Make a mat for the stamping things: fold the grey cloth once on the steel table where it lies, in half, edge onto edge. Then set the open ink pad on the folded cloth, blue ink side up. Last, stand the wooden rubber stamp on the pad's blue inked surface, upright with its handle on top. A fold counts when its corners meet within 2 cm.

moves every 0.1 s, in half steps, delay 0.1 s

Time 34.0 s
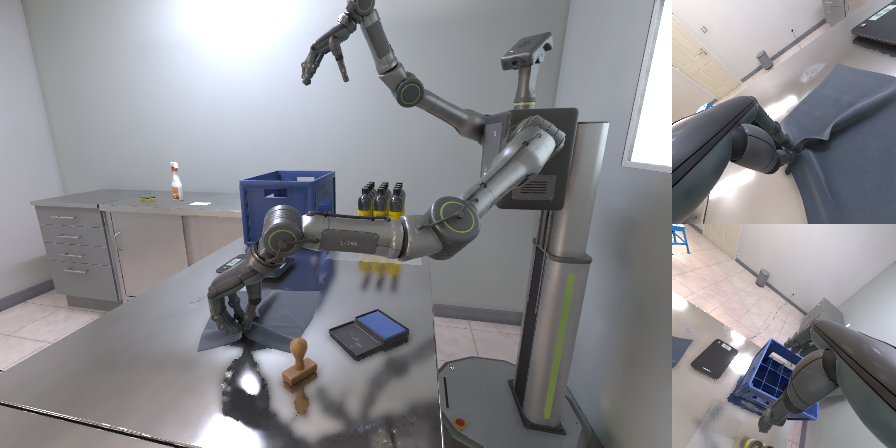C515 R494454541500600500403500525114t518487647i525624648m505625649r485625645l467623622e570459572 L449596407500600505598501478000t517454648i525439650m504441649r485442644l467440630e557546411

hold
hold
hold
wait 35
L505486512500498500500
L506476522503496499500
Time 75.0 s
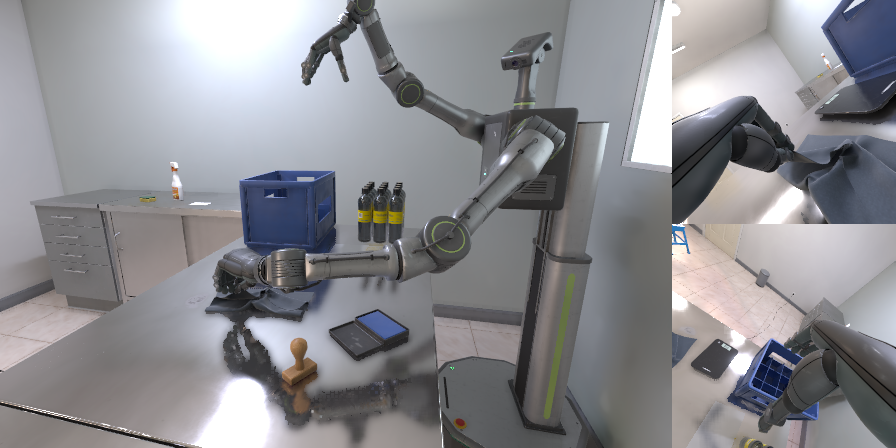C515 R494454542500600500403500525114t518487647i525624648m505625649r485625645l467623622e570459572 L436592443455581538562559448000t517452648i525439650m505444649r485443645l467440630e558558420

hold
hold
hold
hold
hold
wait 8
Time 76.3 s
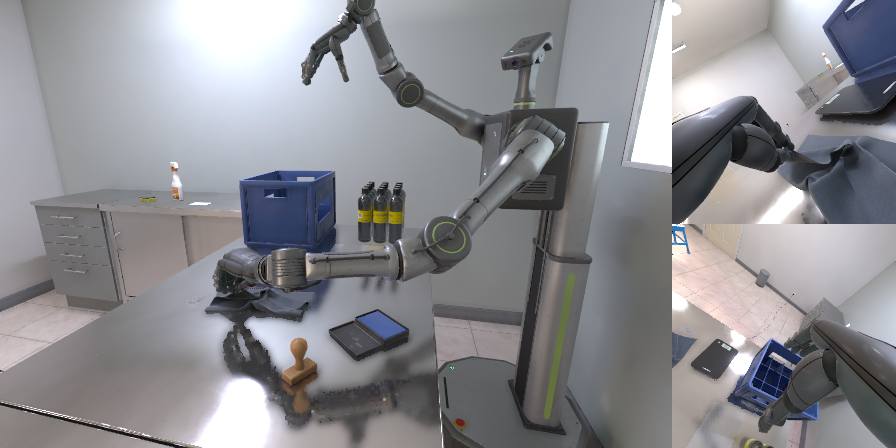C515 R494454541500600500403500525114t518487647i525624648m505625649r485625645l467623622e570459572 L437592443455581537563559449000t517452648i525439650m505444649r485443645l467440630e558558419

hold
hold
hold
hold
hold
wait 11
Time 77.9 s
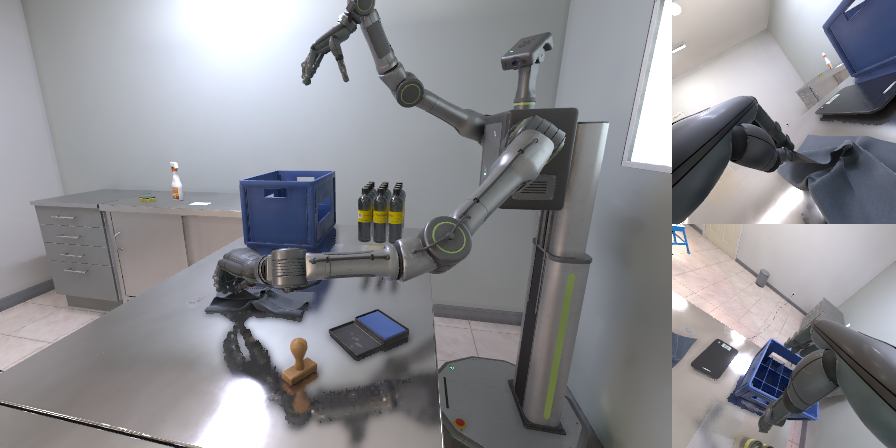C515 R494454542500600500403500525114t518487647i525624648m505625649r485625645l467623622e570459572 L437592443455581537563559449000t517451648i525439650m505444649r485443645l467440630e558558419

hold
hold
hold
hold
hold
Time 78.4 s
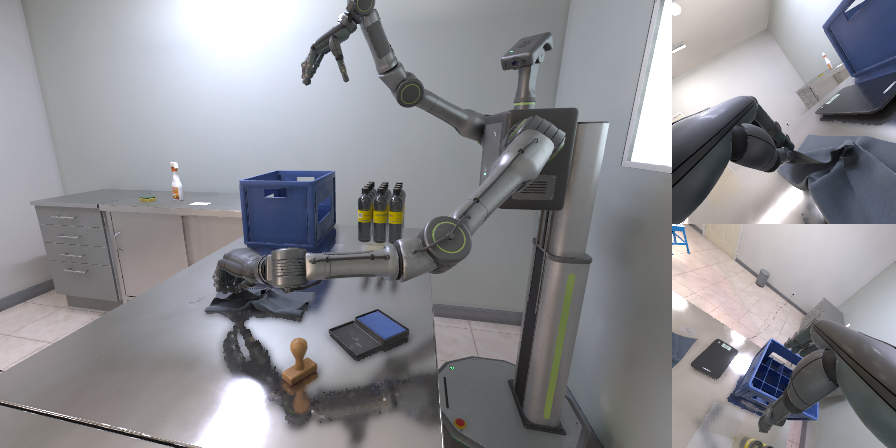C515 R494454542500600500403500525114t518487647i525624648m505625649r485625645l467623622e570459572 L437592443455581537563559449000t517451648i525439650m505444649r485443645l467440630e558558419

hold
hold
hold
hold
hold
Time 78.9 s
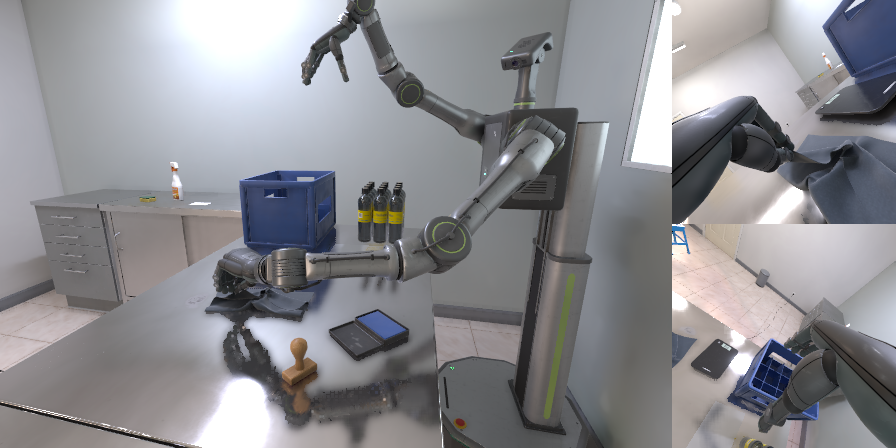C515 R494454541500600500403500525114t518487647i525624648m505625649r485625645l467623622e570459572 L437592443455581537563559449000t517451648i525439650m505444649r485443645l467440630e558558419

L498494512498496499500
L488492521496490495500
L478488536495482493500
L467484546493476489500
L462486554493472489500
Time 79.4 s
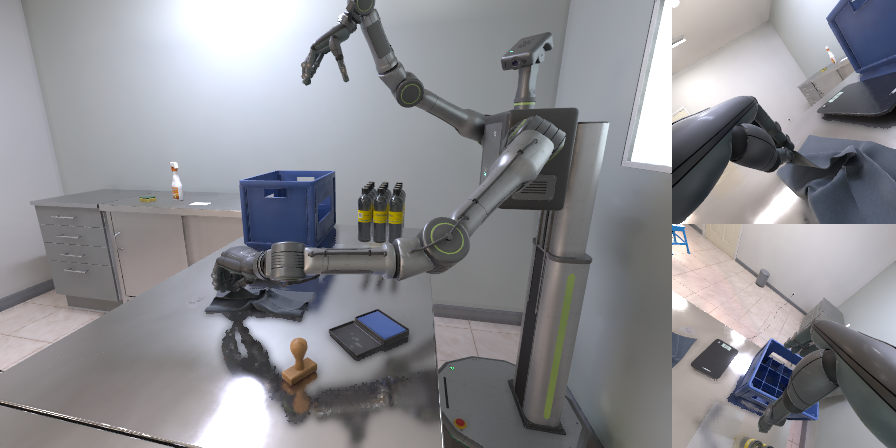C515 R494454541500600500403500525114t518487647i525624648m505625649r485625645l467623622e570459572 L433592447455583532569555452000t517451648i525439650m505444649r485443645l467440630e557559422

L461490556491470488500
L463500553491472488500
L466510547492472486500
L469518542492474486500
L473528540493476484500
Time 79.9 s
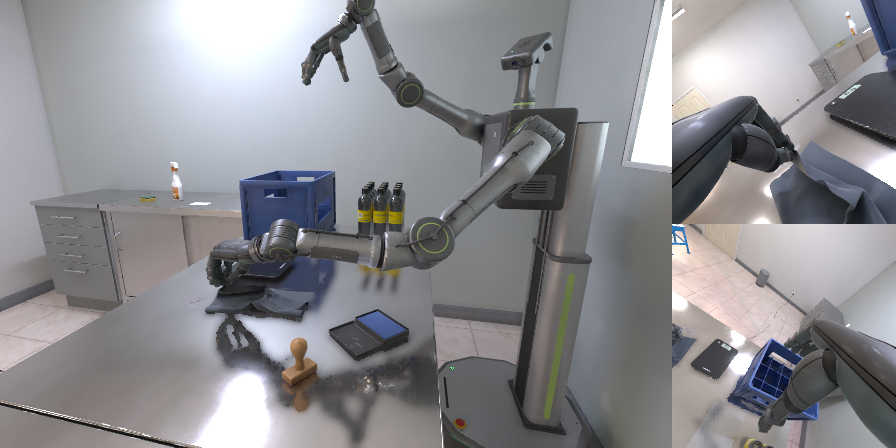C515 R494454542500600500403500525114t518487647i525624648m505625649r485625645l467623622e570459572 L426593456459589519582545464000t517451648i525439650m505444649r485443645l467440630e552561432

L476530539493478484500
L478532536493480484500
L481526533494482487500
L486520524493486492500
L493512517
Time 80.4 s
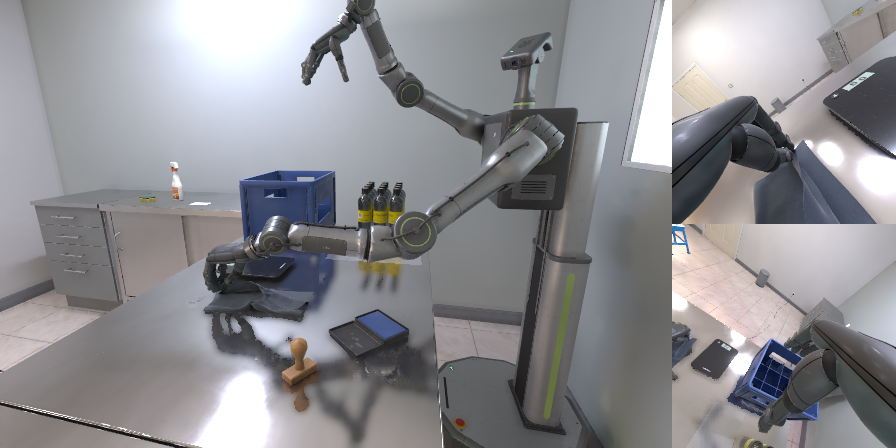C515 R494454542500600500403500525114t518487647i525624648m505625649r485625645l467623622e570459572 L421600462466593511590535473000t517451648i525439650m505444649r485443645l467440630e547559443

L500502509497496498500
L502498504498498499500
hold
L505496503
hold
hold
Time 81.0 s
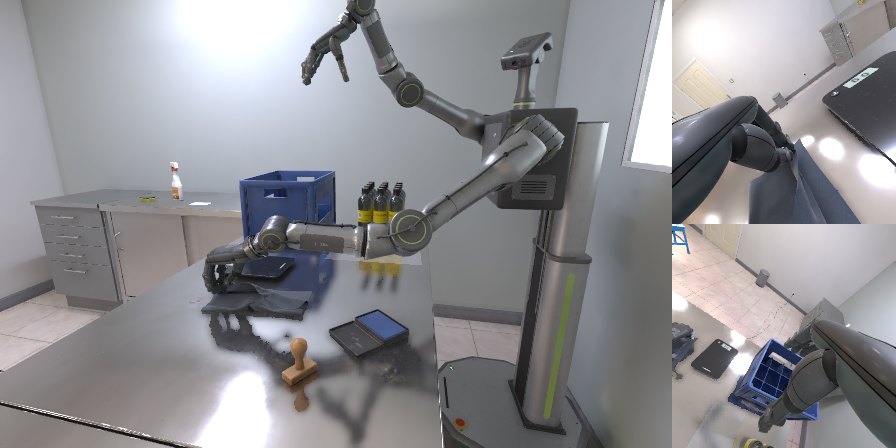C515 R494454541500600500403500525114t518487647i525624648m505625649r485625645l467623622e570459572 L420601463467594509591534475000t517451648i525439650m505444649r485443645l467440630e546559445

hold
L503496502t506463481i497524489r500499500
Lt504476489i499513494m500501497r499493500l499494500
Lt502500497i499493500m500488499r500485500l499485501
Lt500516500i498490498m500483500r500481501l500482500
Lt501520501i498482500m501485500r501488500l501485500
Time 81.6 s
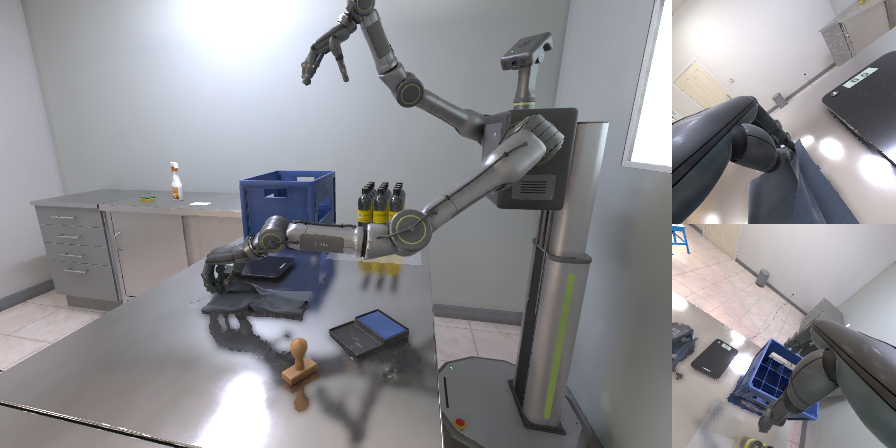C515 R494454542500600500403500525114t518487647i525624648m505625649r485625645l467623622e570459572 L420601463467594509591534475000t517450646i526435650m505437648r485433645l466431631e546559445

Lt500519502i500484499m500485501r500490500l501491499
Lt500507501i500492500m500492501r500495499l501495499
hold
hold
Li500501500
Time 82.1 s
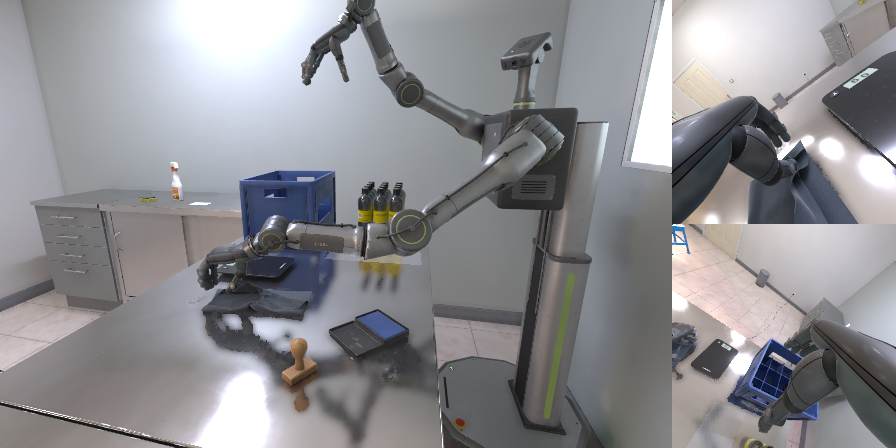C515 R494454542500600500403500525114t518487647i525624648m505625649r485625645l467623622e570459572 L420601463467594509591534475030t518468648i525420649m505420649r485420645l468418629e546559445

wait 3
L502496505502500505500
L497496510504500509500
L490494517505500516500
L485494522506500522500t500500499
L481492526506500526500
L480492528507500529500
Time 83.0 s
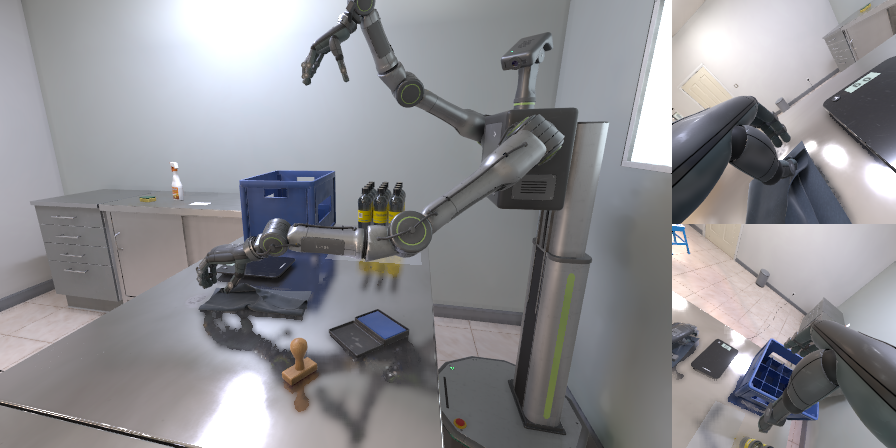C515 R494454541500600500403500525114t518487647i525624648m505625649r485625645l467623622e570459572 L417600466459591512587542476030t518468648i525420649m505420649r485420645l468418629e547561447

L479490529508500530500
L479490529509500528500t500500501
L481482526508498527500
L486474520506498522500
L495462513505498516500
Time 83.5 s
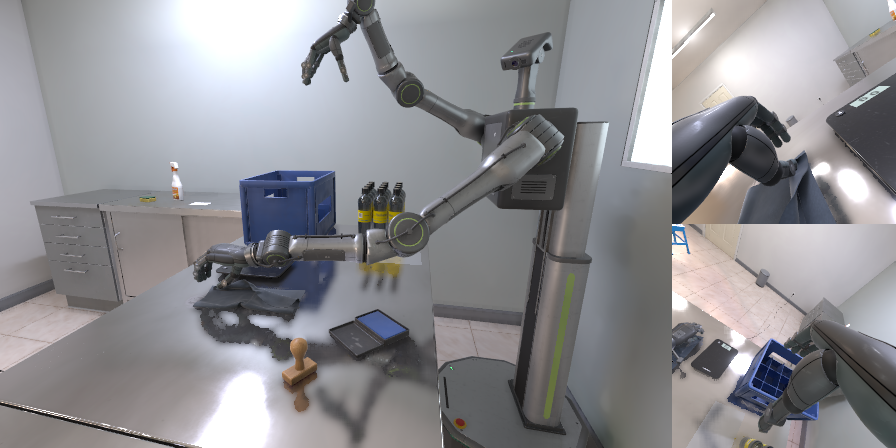C515 R494454542500600500403500525114t518487647i525624648m505625649r485625645l467623622e570459572 L411598471443580516577559478031t518469648i525420649m505420649r485420644l468418629e546561451

L502454508
L507450504
L510458503
L508470502499500502500
L508482502
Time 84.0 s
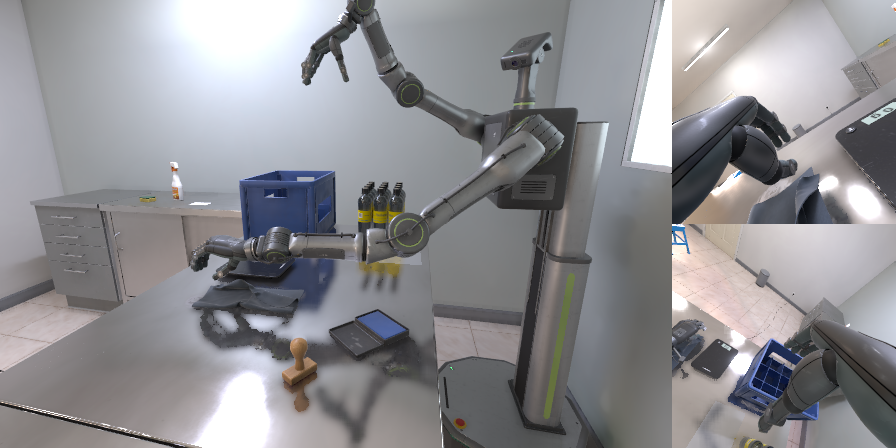C515 R494454541500600500403500525114t518487647i525624648m505625649r485625645l467623622e570459572 L410591472439577517574564480030t518468648i525420649m505420649r485420644l468418629e546562450

hold
hold
hold
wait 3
L509492505
hold
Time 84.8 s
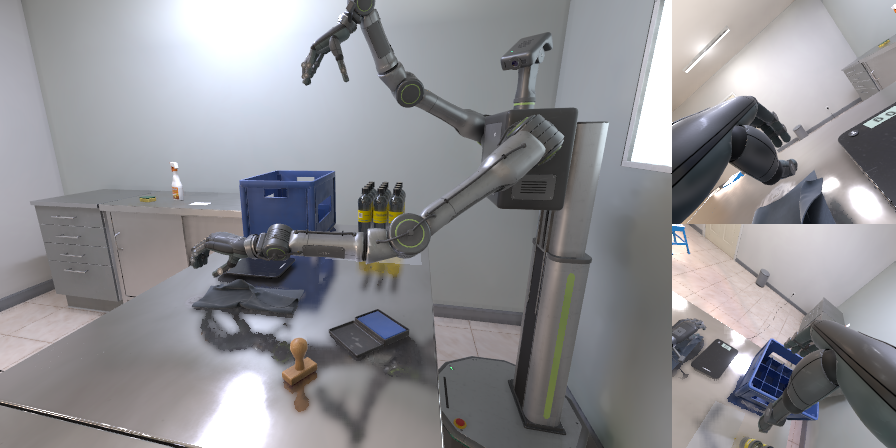C515 R494454542500600500403500525114t518487647i525624648m505625649r485625645l467623622e570459572 L410590472438577517574564480030t518468648i525420649m505420649r485420644l468418629e547562449

hold
hold
hold
L525492500498502495500t500502500i500498500m500498500r500498500l500498500
L545488498496504486500t500505500i500495500m500495500r500494500l500494500
L575484490493506475500t500509500i500491500m500492500r500491500l500491500
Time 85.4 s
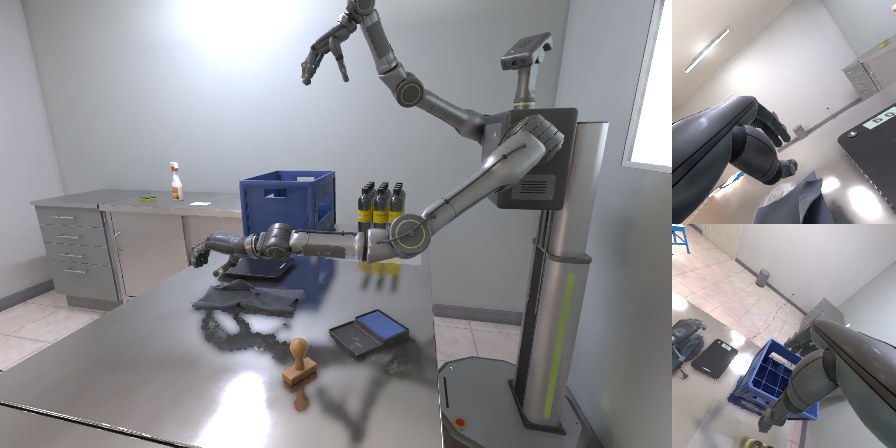C515 R494454542500600500403500525114t518487647i525624648m505625649r485625645l467623622e570459572 L411590472439578517575563479032t518469648i525419649m505419649r485419645l468417629e548564447

L597480484489506466500t500510500i500490500m500490500r500490500l500490500
L615482480487508458500t500510500i500490500m500490500r500490500l500492500
L622484479486508455500l500494500
L624492480485510453500
L623500482484510452500
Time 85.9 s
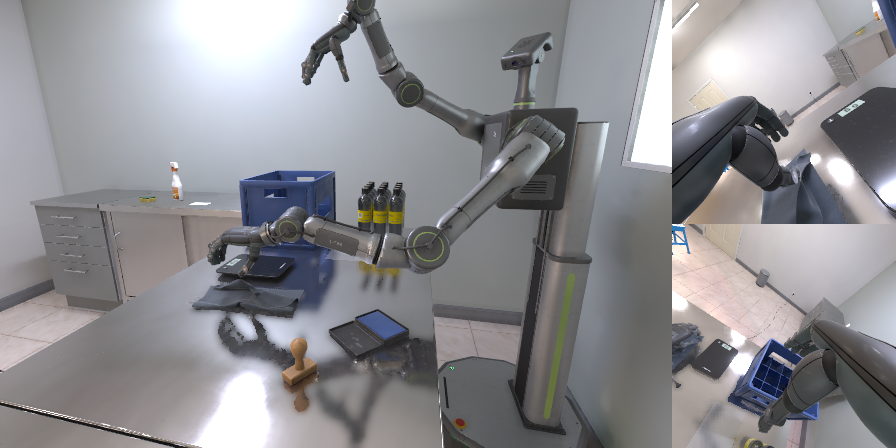C515 R494454541500600500403500525114t518487647i525624648m505625649r485625645l467623622e570459572 L431588468460591513586542471058t517482648i525406649m505406649r485405645l467404630e557568434

L622510484484512452500
L619514485484512454500
L611522487484510459500
L599524487486510464500
L578526492491508472500
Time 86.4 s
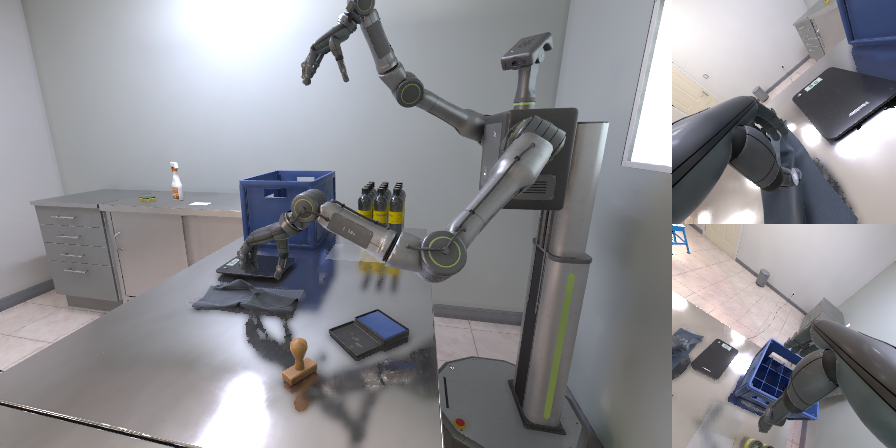C515 R494454541500600500403500525114t518487647i525624648m505625649r485625645l467623622e570459572 L455591464488599504592513463060t517483648i525406649m505405649r485405645l467403630e562569427

L559522494494506478500
L536514497
hold
hold
hold
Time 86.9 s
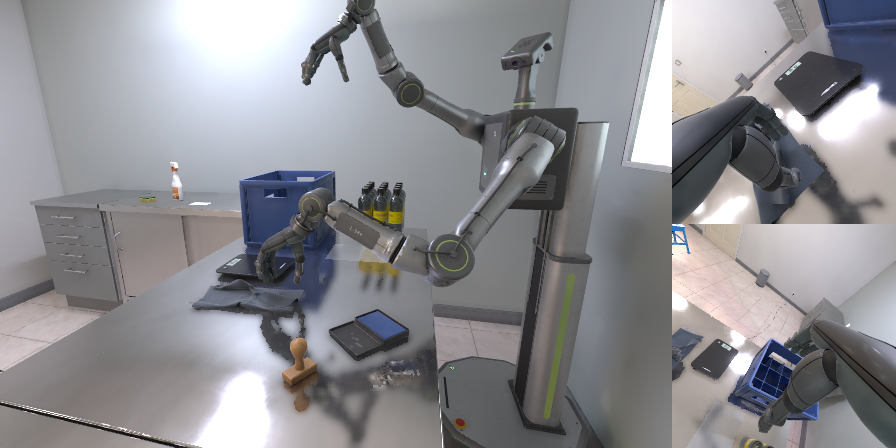C515 R494454542500600500403500525114t518487647i525624648m505625649r485625645l467623622e570459572 L465595463499600501591501460060t517483648i525406649m505405649r485405645l467403630e563570425

hold
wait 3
L500500500
hold
L500500500
hold
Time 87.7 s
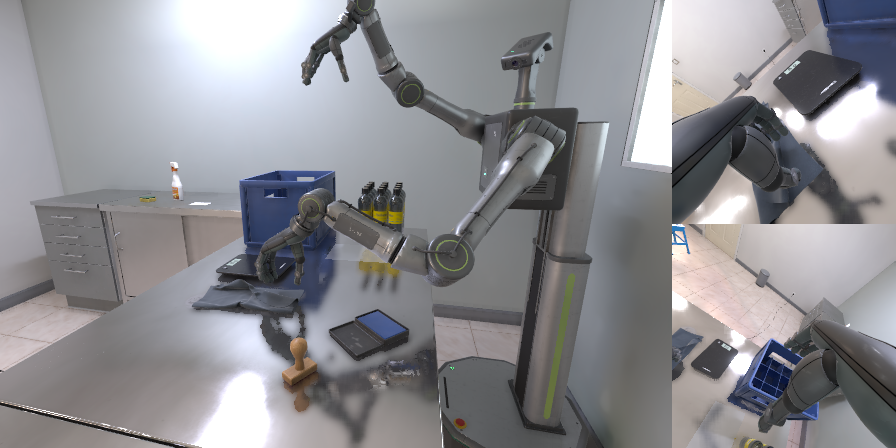C515 R494454542500600500403500525114t518487647i525624648m505625649r485625645l467623622e570459572 L464595463500600501591500459060t517483648i525406649m505405649r485405645l467403630e563570425

hold
L505504503499506502500
L507514504499512502500
L509524505500516500500
L508530507500518500500
L506530506500516500500
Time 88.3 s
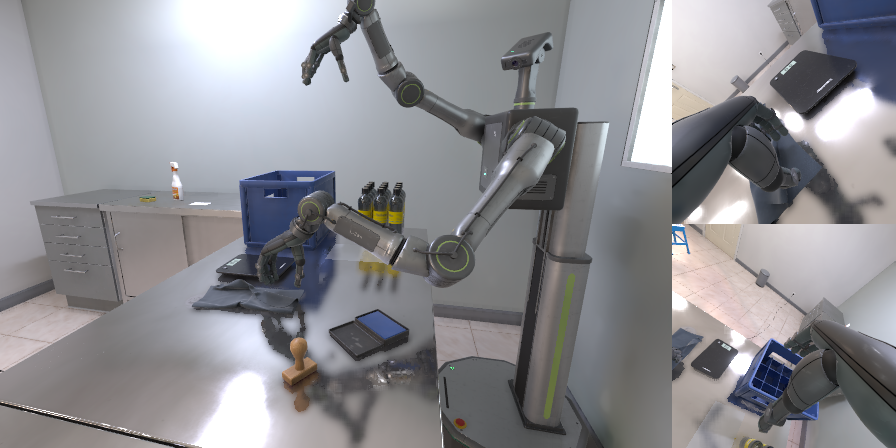C515 R494454542500600500403500525114t518487647i525624648m505625649r485625645l467623622e570459572 L465598463499600500589501454060t517483648i525406649m505405649r485405645l467403630e564571425

L506528506
L505522503
L503516502
hold
hold
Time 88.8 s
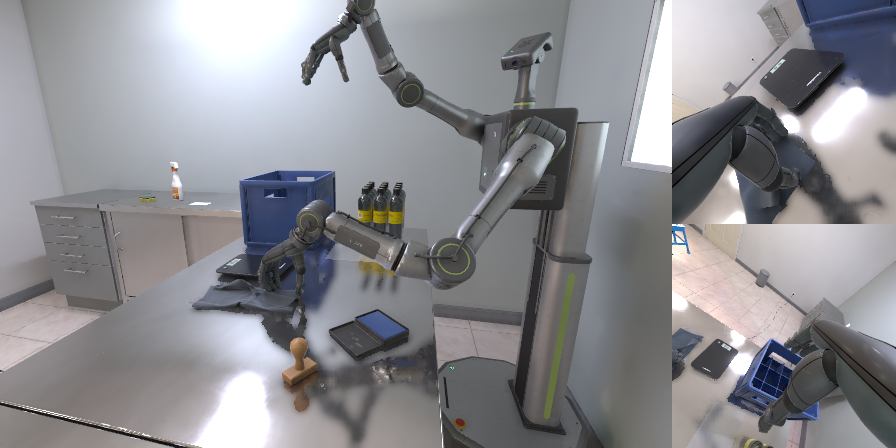C515 R494454542500600500403500525114t518487647i525624648m505625649r485625645l467623622e570459572 L465603464499600500586501449060t517483648i525406649m505405649r485405645l467403630e565572426

hold
hold
L511504501502498501500
L521502503502494501500t501500499
L537502503502488501500
L553502505499482502500
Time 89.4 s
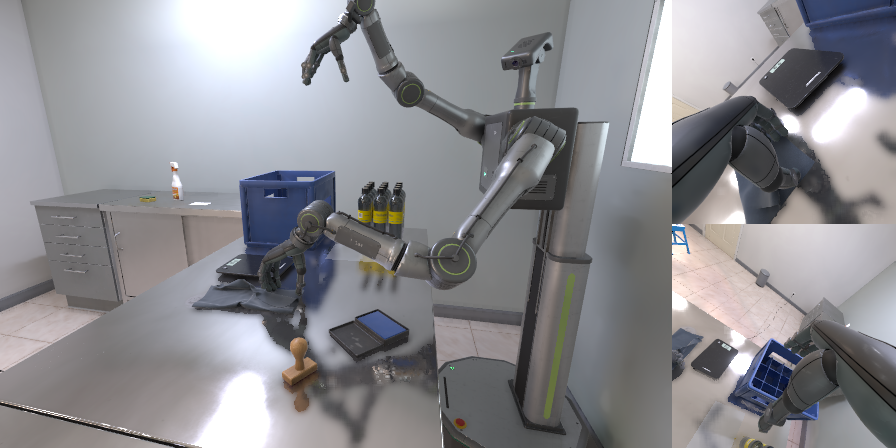C515 R494454542500600500403500525114t518487647i525624648m505625649r485625645l467623622e570459572 L467603464499600501587501450059t517482648i525406649m505405649r485405645l467403630e567573425

L563502506499476502500t501502500
L571502508500474500500
L576502508500472500500t501502501
L576502508501472498500
L574502507500472500500
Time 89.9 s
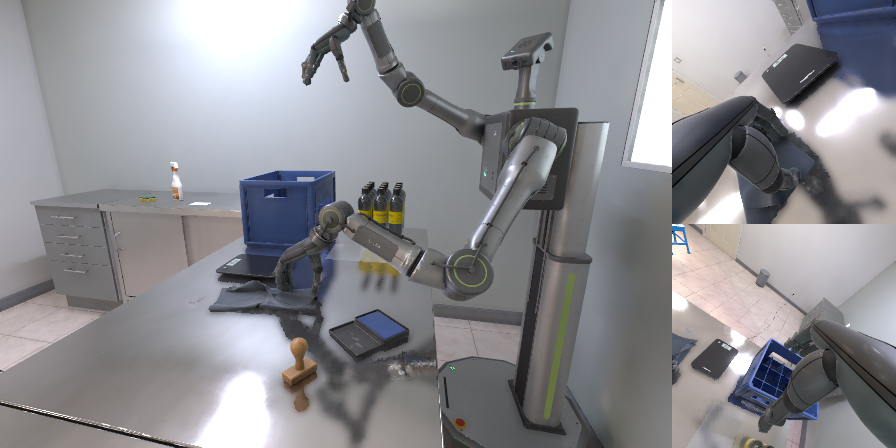C515 R494454542500600500403500525114t518487647i525624648m505625649r485625645l467623622e570459572 L479603465498600500593501464060t518483647i525406649m505405649r485405645l467403630e577580422

L569502507500474500500
L561502507500478500500
L547502506501482498500
L530504503
Lt501502501
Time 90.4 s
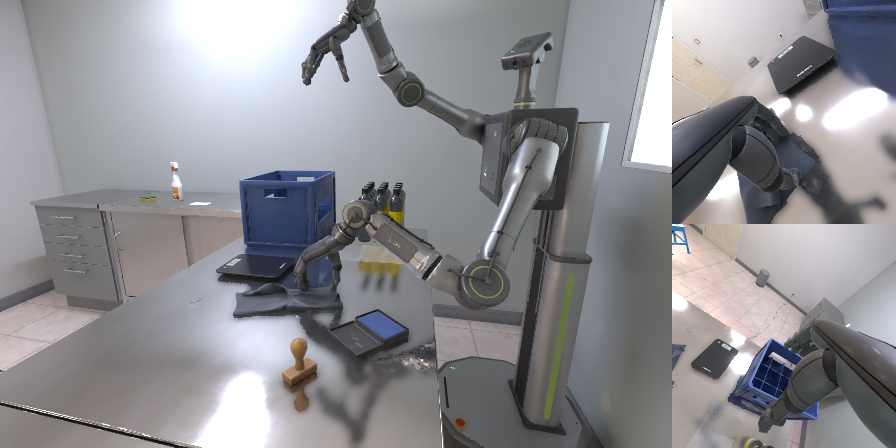C515 R494454542500600500403500525114t518487647i525624648m505625649r485625645l467623622e570459572 L490603466499600500598501479060t518483648i525406649m505405649r485405645l467403630e584585421

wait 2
Lt502503500
hold
L504502500t501499500i500502500m500502500r500502500l500503500
L504492500t500494500i500505500m500505500r500505500l500506500
L504480500501500503500t500491500i500508500m500508500r500508500l500509500
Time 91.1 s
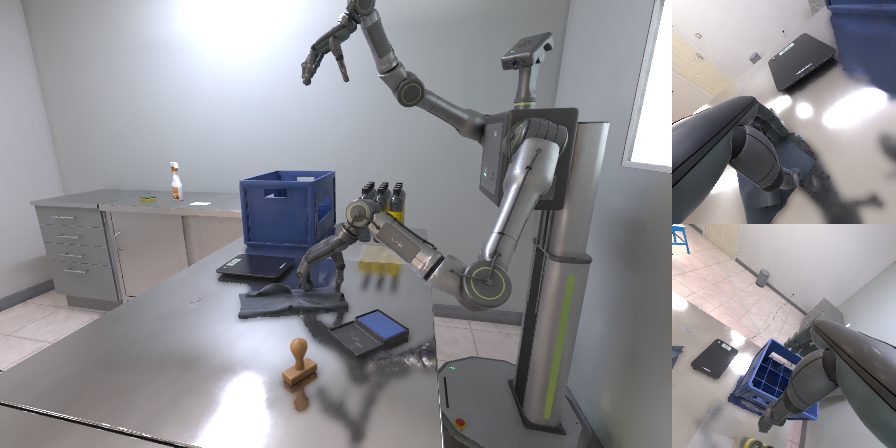C515 R494454542500600500403500525114t518487647i525624648m505625649r485625645l467623622e570459572 L491603466500600500598500481059t518483648i525407649m505406649r485405645l467405630e584585421

L504470500501500507500t500489500i500510500m500510500r500510500
L508464498501500514500t500493499i500503500m500502500r500506500
L518460492503498523500t501479495i500511498m500506498r500506500l500505500
L530462483506500531500t500501500i500501500m500501500r500501500l500502500
L546468471509500537500t500502500m500501500r500502500l500502500
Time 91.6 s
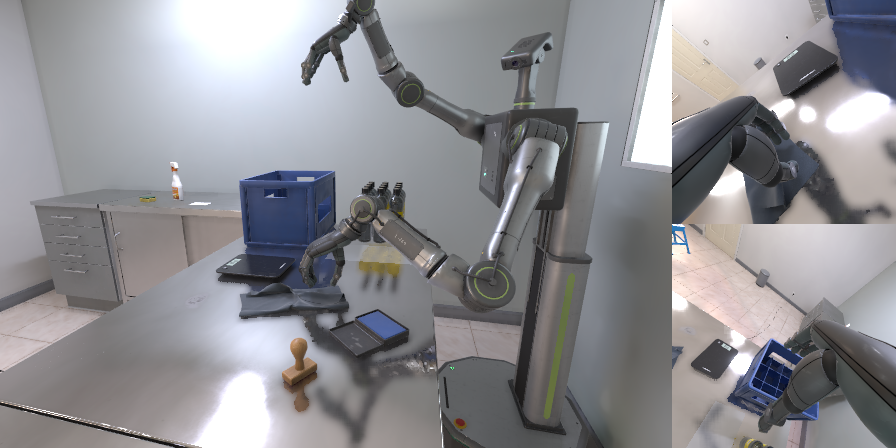C515 R494454542500600500403500525114t518487647i525624648m505625649r485625645l467623622e570459572 L492598465492600501598508481028t519464646i525419648m505416648r485417645l467414630e588583416

L558474462509502542500t500494499i500504500m500503500
L565484459510504543500t499502501i500500501m500501501
L567492460510508543500t500497500i500502500m500501500
L562502464511516541500t499508502i500497501
L556510465512520539500i500498500
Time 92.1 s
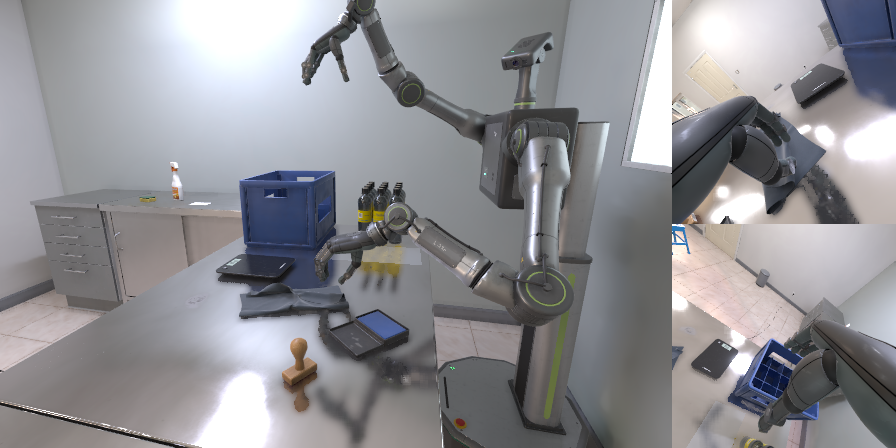C515 R494454541500600500403500525114t518487647i525624648m505625649r485625645l467623622e570459572 L501594458465593508591536480030t518466647i525420649m505418649r485418645l467415630e612579397

L550516469512524536500
L546518468511524534500
L538518473508522530500
L530514480508518523500
L520508489506510515500
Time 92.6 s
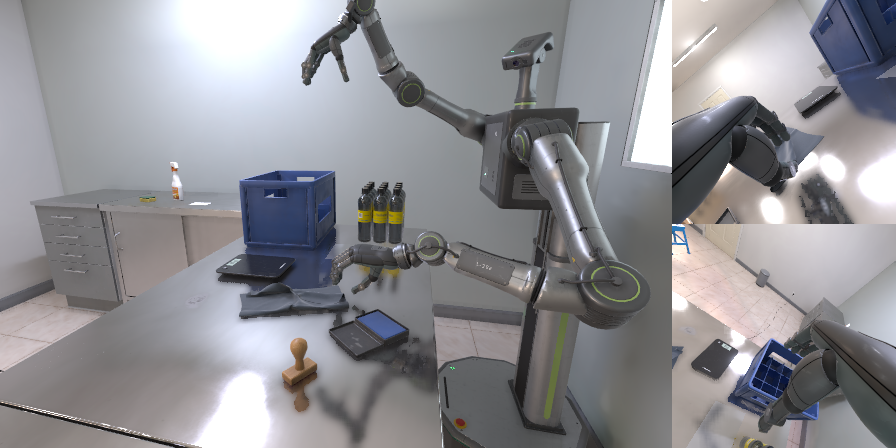C515 R494454541500600500403500525114t518487647i525624648m505625649r485625645l467623622e570459572 L509596453447582521576557470036t517471648i525418649m505418649r485418645l467415630e631573388

hold
hold
hold
hold
hold
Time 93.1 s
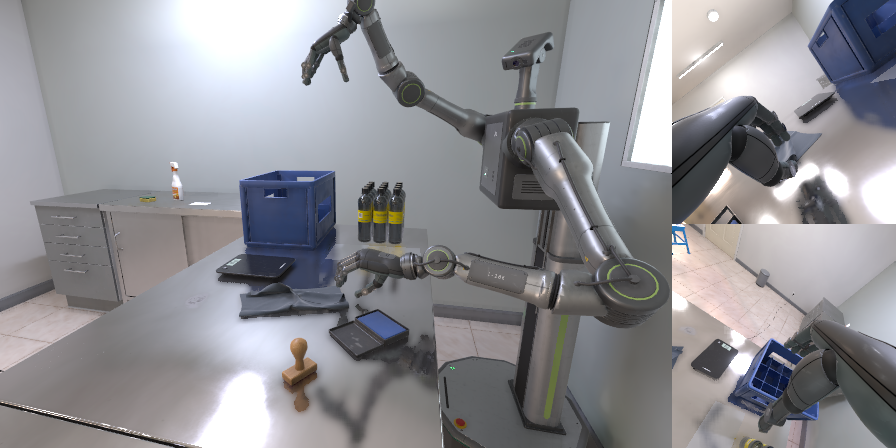C515 R494454542500600500403500525114t518487647i525624648m505625649r485625645l467623622e570459572 L511597452444579524573561469036t517471648i525418649m505418649r485418645l467415630e633572387

L496488500498504499500
L487478502498508496500
L471470502497514494500
L461466503495520493500
L453470501495524493500
L449474501496524495500
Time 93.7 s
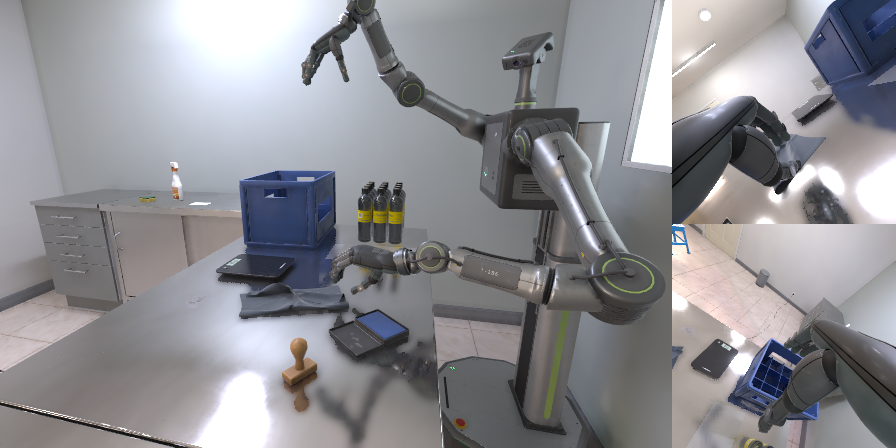C515 R494454542500600500403500525114t518487647i525624648m505625649r485625645l467623622e570459572 L506594452448581527572558462036t517471648i525418649m505418649r485418645l467415630e624566384

L449480501498524496500
L447484500499524497500
L442486501499528497500
L436488503499530497500
L427488502498534496500
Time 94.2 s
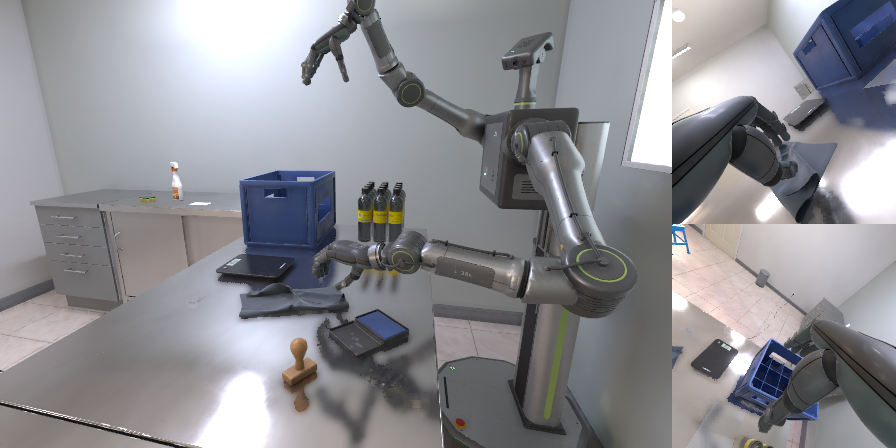C515 R494454541500600500403500525114t518487647i525624648m505625649r485625645l467623622e570459572 L495591452456584533566555449036t517471648i525418649m505418649r485418645l467415630e610564386

L420488503497538498500
L415488505498542499500
L414492506498544499500
L418496506500544500500
L425498506500542500500
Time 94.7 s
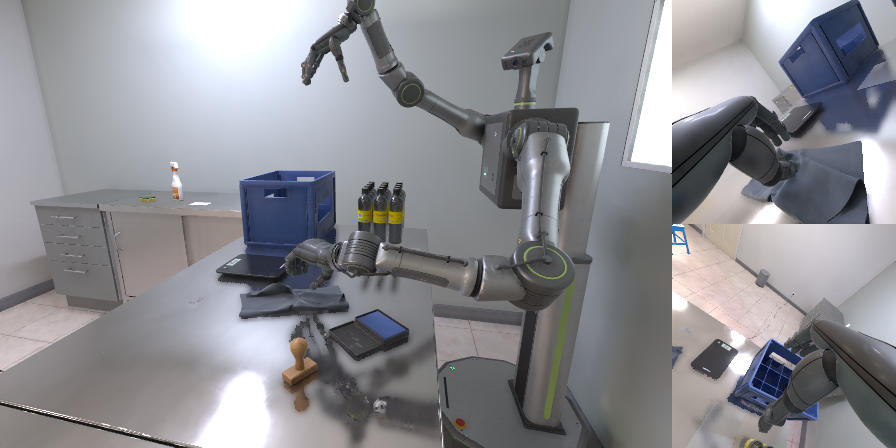C515 R494454541500600500403500525114t518487647i525624648m505625649r485625645l467623622e570459572 L479591452468585542551553432036t517471648i525418649m505418649r485418645l467415630e586565398

L433502508500540500500
L442506509499538502500
L448510510499534502500
L460516510497526501500
L473520510498518499500
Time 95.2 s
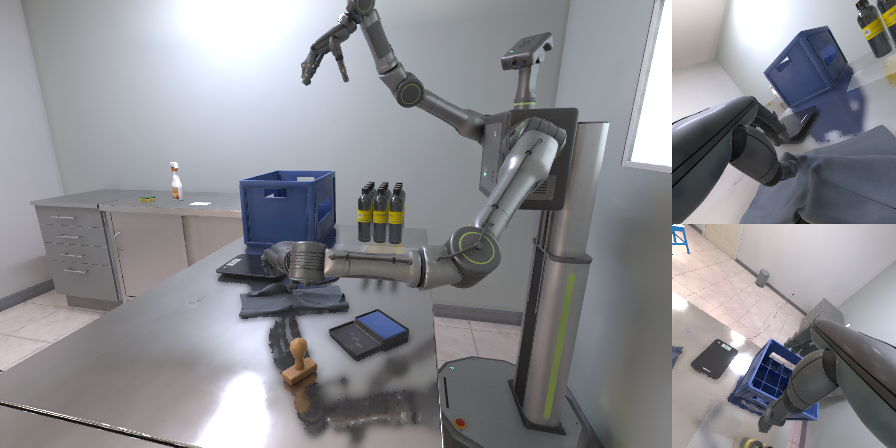C515 R494454542500600500403500525114t518487647i525624648m505625649r485625645l467623622e570459572 L466593454480584550531554422036t517471648i525418649m505418649r485418645l467415630e563559414

L485520510498512499500
L493518508
hold
hold
L503498502
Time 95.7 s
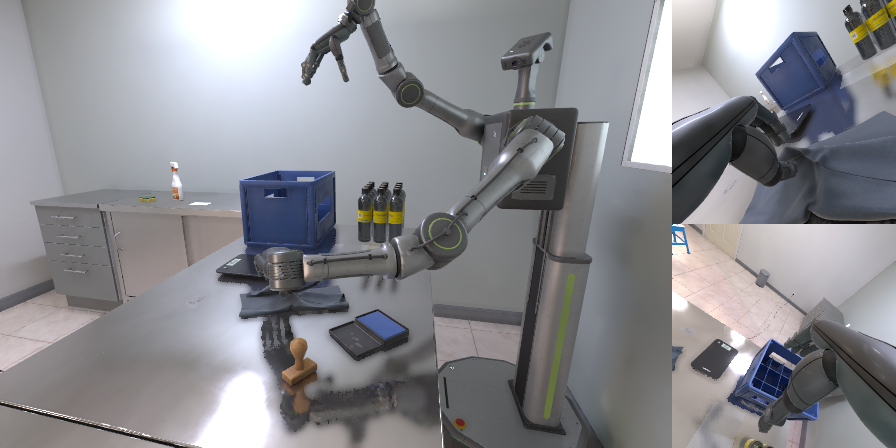C515 R494454542500600500403500525114t518487647i525624648m505625649r485625645l467623622e570459572 L463597455484585551526553419036t517471648i525418649m505418649r485418645l467415630e556556421

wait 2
L505498507
L506500513
L508504523
L509504528500502500500
L514504533500506500500
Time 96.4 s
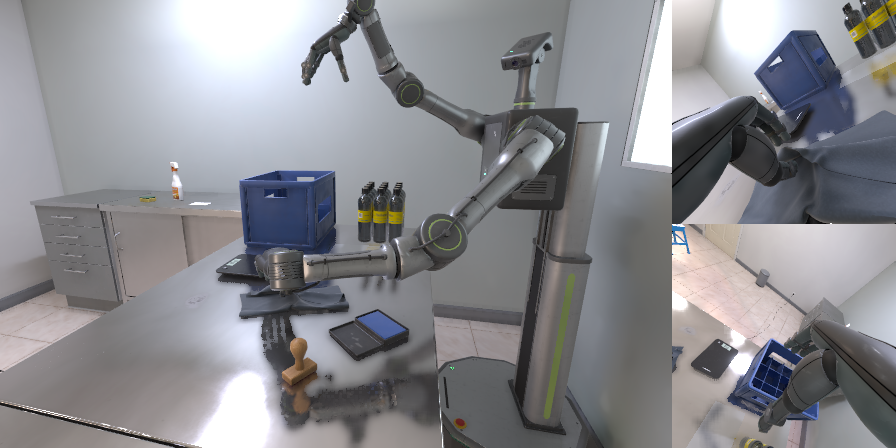C515 R494454541500600500403500525114t518487647i525624648m505625649r485625645l467623622e570459572 L463597457484585550526553419036t517471648i525418649m505418649r485418645l467415630e557558421

L518502533500508500500
L524500534500512500500
L527498534500514500500
L531496531500516500500
L533496528500518500500
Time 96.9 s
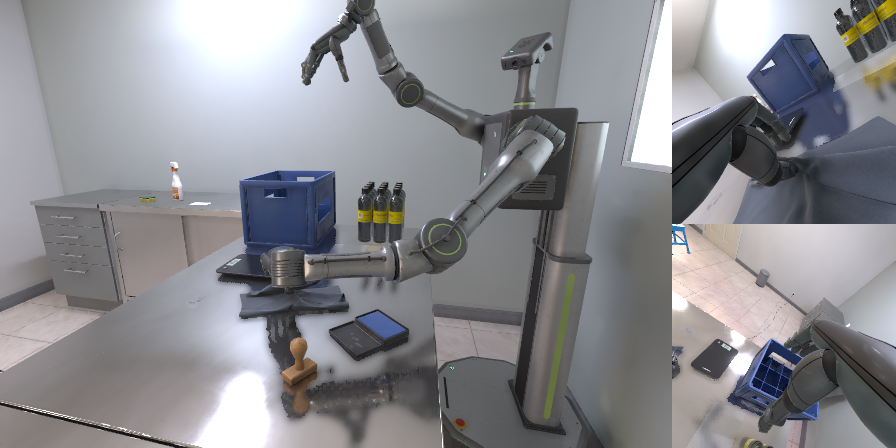C515 R494454542500600500403500525114t518487647i525624648m505625649r485625645l467623622e570459572 L467598463488585551520553418036t517471648i525418649m505418649r485418645l467415630e557561423

L537496523500520500500
L541498521500522500500
L545498518500524500500
L546496517500524500500
L545496514500524500500
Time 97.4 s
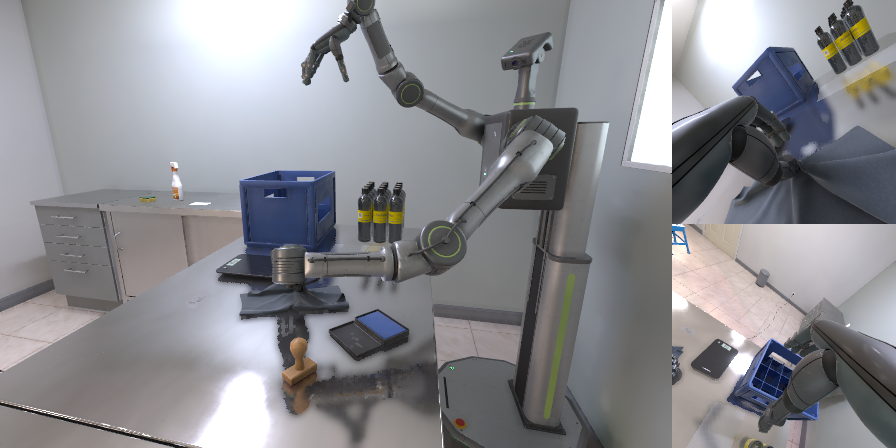C515 R494454542500600500403500525114t518487647i525624648m505625649r485625645l467623622e570459572 L474598467495585552508553415036t517471648i525418649m505418649r485418645l467415630e558562424

L541496512500524500500
L535498511500520500500
L529496510500516500500
hold
hold
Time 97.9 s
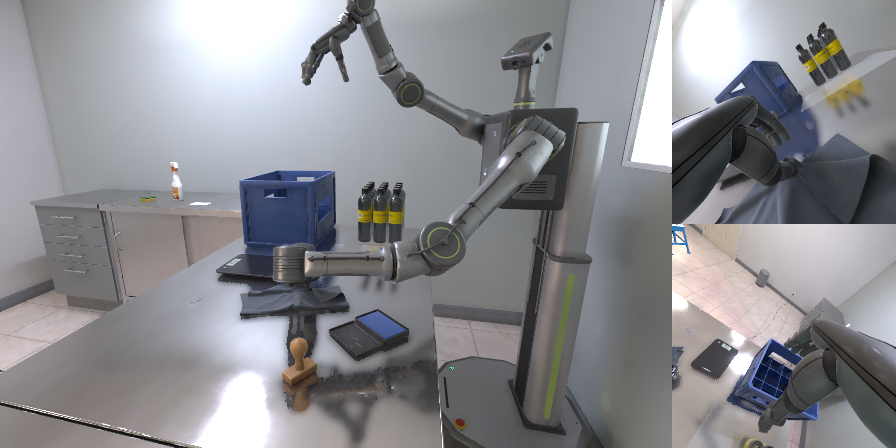C515 R494454542500600500403500525114t518487647i525624648m505625649r485625645l467623622e570459572 L481598469502585553497553415036t517471648i525418649m505418649r485418645l467415630e558563425

hold
hold
hold
L503494495
L502492488500496500500
L502486476500492500500
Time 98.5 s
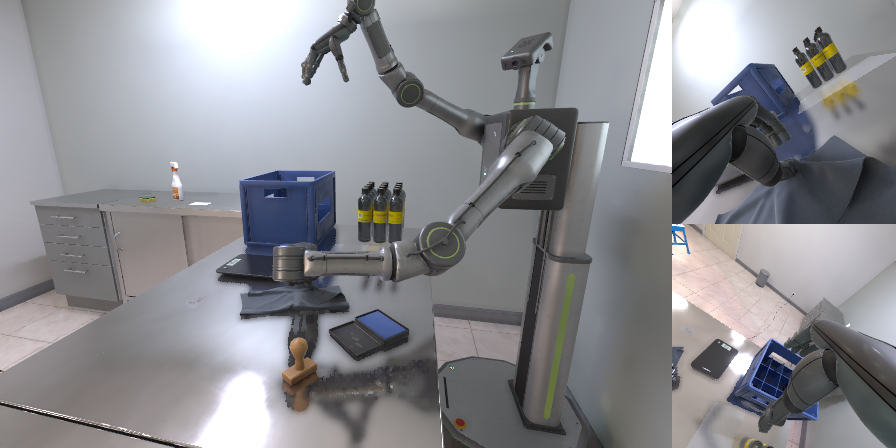C515 R494454542500600500403500525114t518487647i525624648m505625649r485625645l467623622e570459572 L482598469502585553496553415036t517471648i525418649m505418649r485418645l467415630e558562424

L504482465500486500500
L510476455500482500500
L516472447500478500500
L528470442500476500500
L540472442502474501500
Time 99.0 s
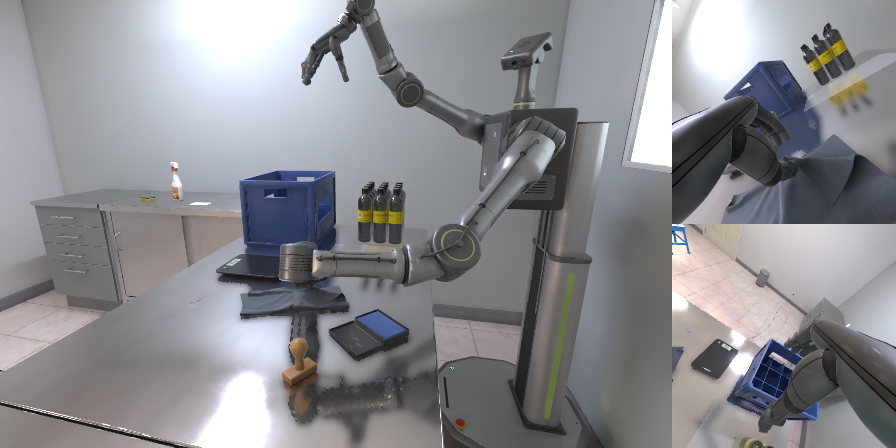C515 R494454541500600500403500525114t518487647i525624648m505625649r485625645l467623622e570459572 L483594460496585552506552415036t517471648i525418649m505418649r485418645l467415630e565562414

L554480445502472501500
L565488450502472501500
L570498457502474501500
L569506463502478501500
L560514472503482499500
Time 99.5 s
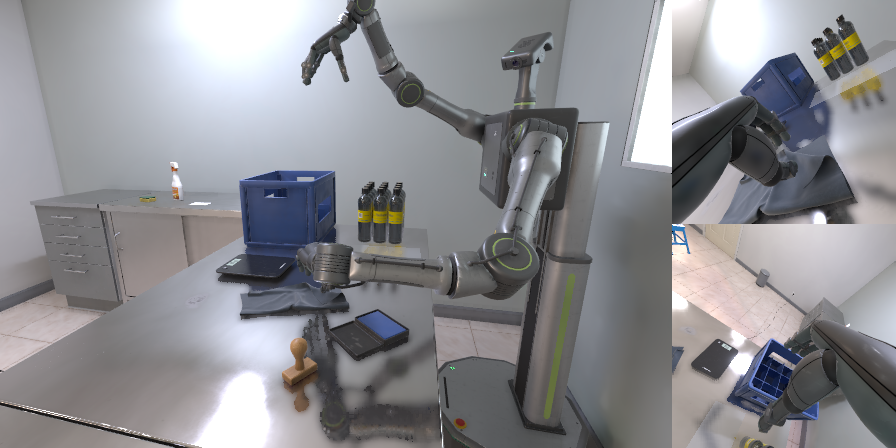C515 R494454541500600500403500525114t518487647i525624648m505625649r485625645l467623622e570459572 L493592450486585551521553418036t517471648i525418649m505418649r485418645l467415630e586562396

L546520480501486498500
L532522488501490498500
L523518492500494500500
L515512497
hold
